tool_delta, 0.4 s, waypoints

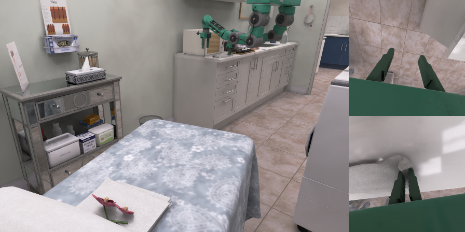R 625 393 2834, -9 99 -8, 70 12 71, 10. L 296 262 2414, 0 100 0, 70 0 71, 60. Base. Camera 528, 0 37 93, 100 -1 0

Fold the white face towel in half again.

R497481476492499500496 L499499500 B500500500
